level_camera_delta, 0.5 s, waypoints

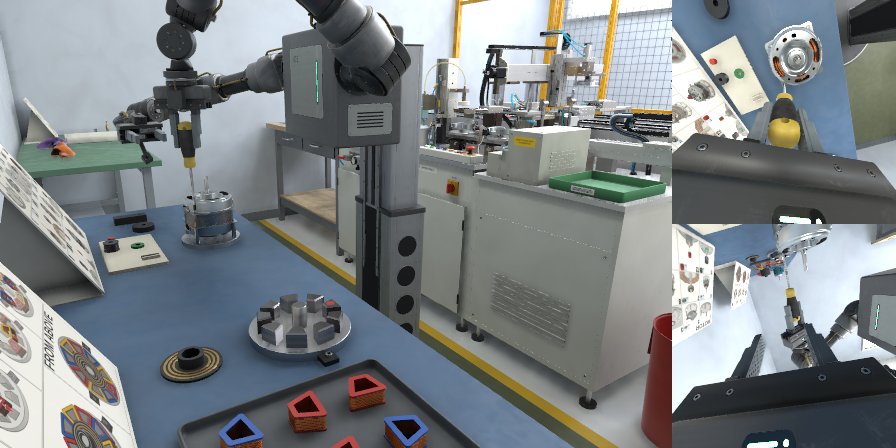R -478 150 1241, 57 6 -82, 82 0 57, 55. L -330 140 1069, 0 100 2, 100 0 -9, 33. Base. Camera 390, 0 30 96, 100 1 0

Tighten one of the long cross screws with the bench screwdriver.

R500500500500500500500 L501500498498607501468 B500500500
